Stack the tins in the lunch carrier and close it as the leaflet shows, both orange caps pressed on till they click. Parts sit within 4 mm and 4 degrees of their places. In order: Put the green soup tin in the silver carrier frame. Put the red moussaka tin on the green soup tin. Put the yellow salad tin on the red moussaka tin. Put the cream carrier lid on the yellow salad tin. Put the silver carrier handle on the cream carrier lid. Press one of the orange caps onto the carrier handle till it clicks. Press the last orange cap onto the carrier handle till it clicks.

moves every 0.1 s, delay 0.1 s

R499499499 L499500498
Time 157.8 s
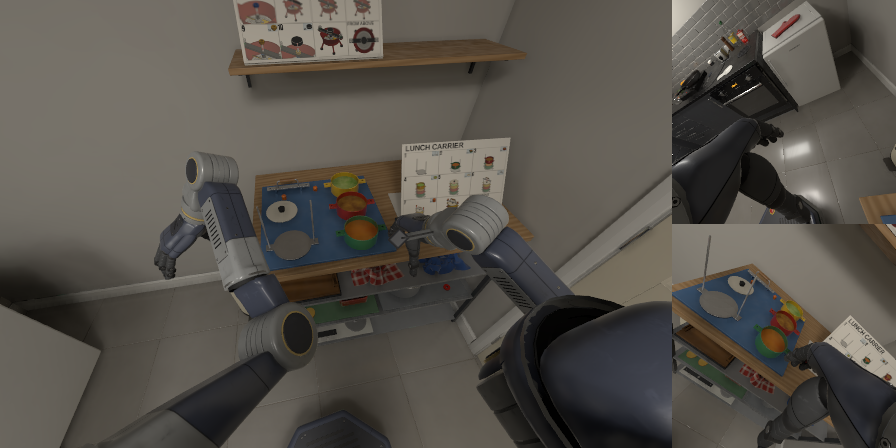C547 R540618340498600501476499597096t515488623i521606624m504606625r487607622l472604602e604605276 L420616336503600508590494544096t515512623i521394624m504394625r487393622l472396602e478598283

L497499500501500501500
L490494504503500504500
L479487509506500509500
L466479516510501515500e484505505
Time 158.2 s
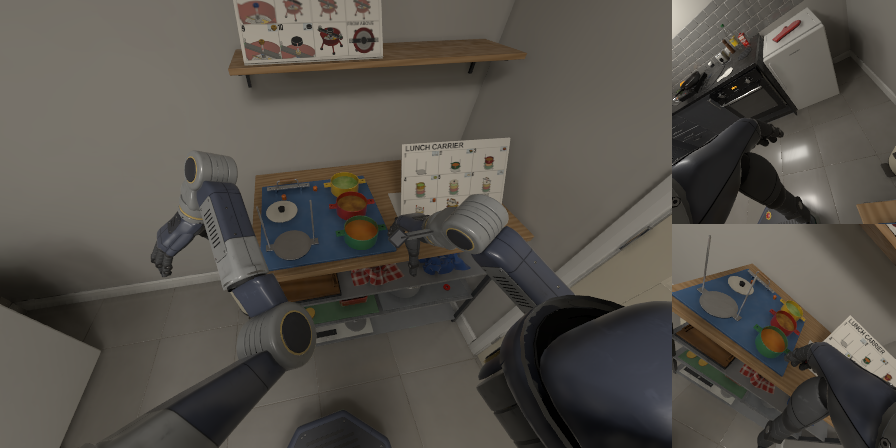C547 R540618340498600500476499597096t515488623i521606624m504606625r487607622l472604602e604605276 L417614338498599511590497544096t515512623i521394624m504394625r487393622l472396602e477599283

L455469522513502521500e476508506
L448459526516503526500e472509506
L446448528517505530500e469509505
L449438529518508533500e465510503
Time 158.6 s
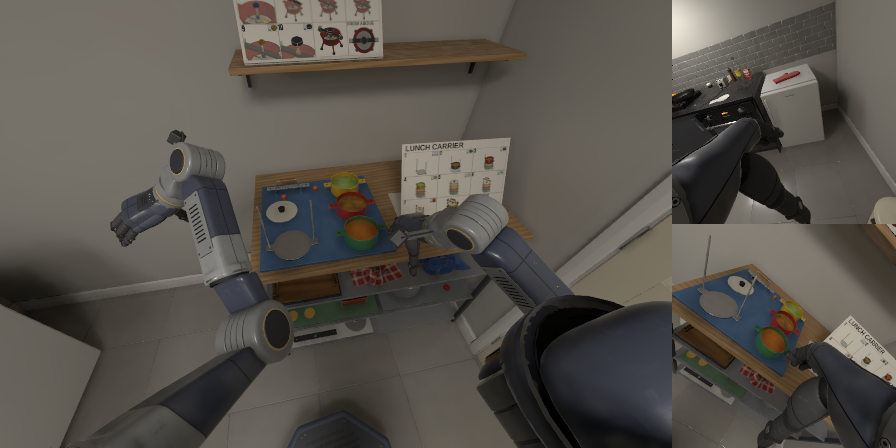C547 R540618340498600500476499597096t515488623i521606624m504606625r487607622l472604602e604605276 L399601348471592528589515542096t515512623i521394624m504394625r487393622l472396602e468601285

L456432530518511536500e462512501
L468432531516513537500e460513498
L482436532513516536500e459512495
L495445532510519534500e460511492
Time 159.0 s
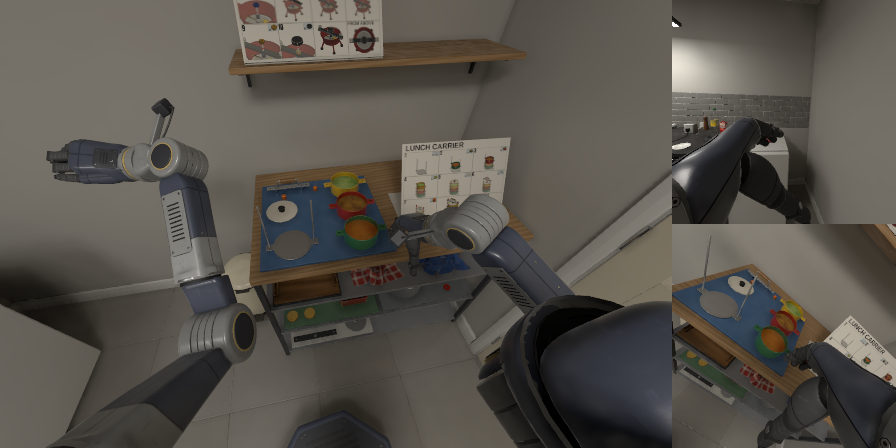C547 R540617340498600500476499597096t515488623i521606624m504606625r487607622l472604602e604605276 L379571362438557554578550538096t515512623i521394624m504394625r487393622l472396602e452605286

L507458531506521531500e463511489
L516472529503521528500e466510488
L520485526501520523500e469508487
L521496522498519519500e474507488
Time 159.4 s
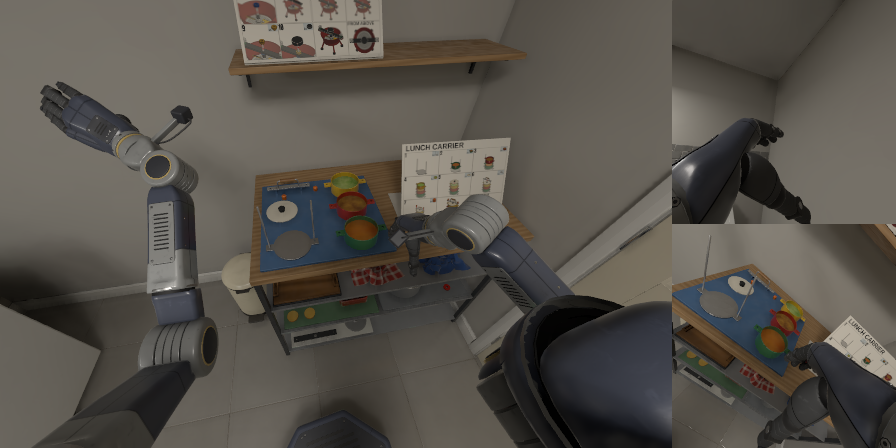C547 R540618340498600500476499597096t515488623i521606624m504606625r487607622l472604602e604605276 L382550379441519578554582521096t515512623i521394624m504394625r487393622l472396602e437610283

L519502517497516515500e480505489
L516505512497512510500e485504492
L511505507498508506500e490502495
L505503503499504503500
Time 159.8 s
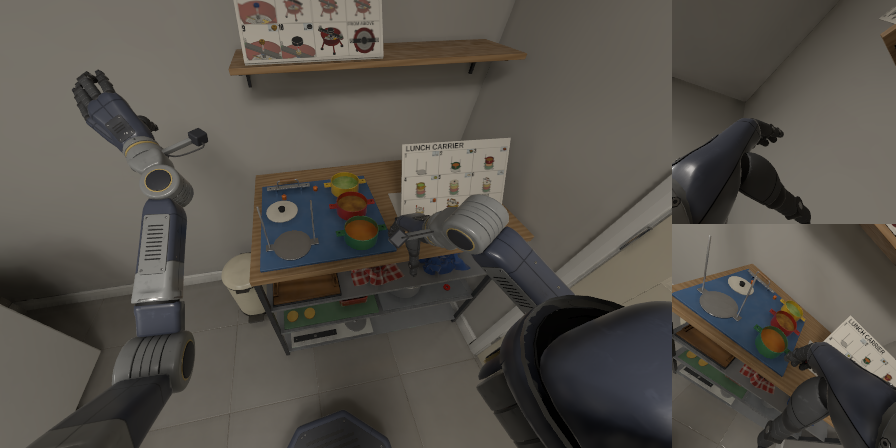C547 R540618340498600500476499597096t515488623i521606624m504606625r487607622l472604602e604605276 L390551387454513588541591508096t515512623i521394624m504394625r487393622l472396602e428612278

hold
R500500498
hold
hold
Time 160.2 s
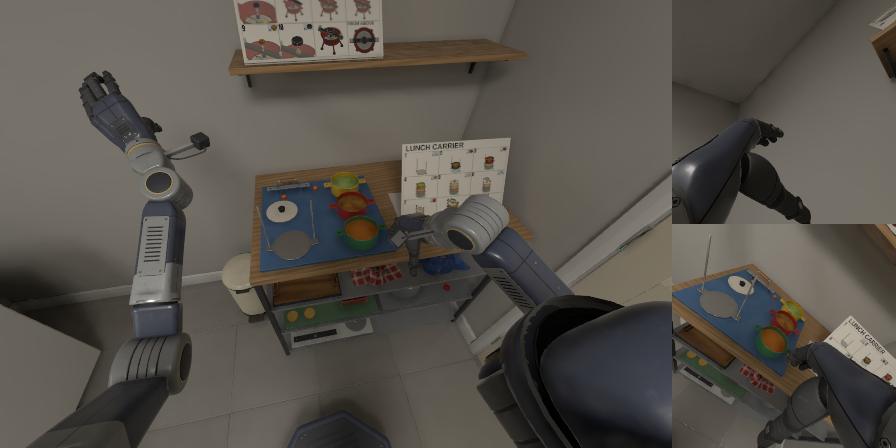C547 R540618340498600500476499597096t515488623i521606624m504606625r487607622l472604602e604605276 L391552388457512589538592506096t515512623i521394624m504394625r487393622l472396602e427612277

hold
hold
L499499496
hold
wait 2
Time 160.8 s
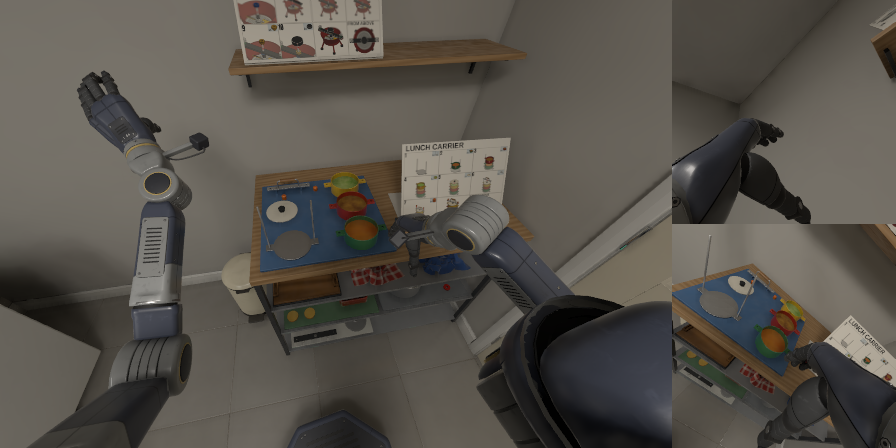C547 R540618340498600500476499597096t515488623i521606624m504606625r487607622l472604602e604605276 L391552387457512589538592506096t515512623i521394624m504394625r487393622l472396602e427613277

L500499499500501500500
L503500501499503502500
L507503505498505505500e491499497
L513510509496509508500e485500494
L518518512493514511500e481501490
